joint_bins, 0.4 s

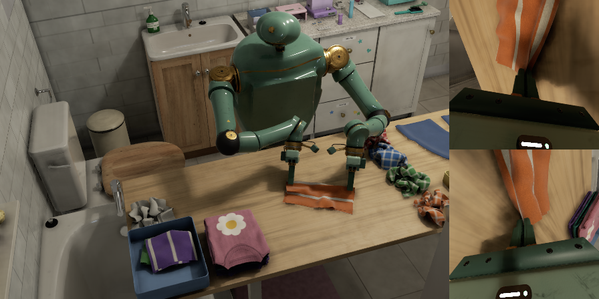R joints 88 16 -102 121 97 -141 96, 444 -79 25, 54 -28 -80, 71 -36 60, 3. L joints 50 28 -43 111 70 -104 -35, 555 113 31, 45 -26 -85, -74 42 -52, 3. Torso joints 238. Base. Camera 1690 -587 1243, -77 16 -62, 26 96 -7

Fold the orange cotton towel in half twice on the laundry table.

127 128 128 128 127 128 127 11 120 125 132 129 110 140 121 11 128 128 128 128
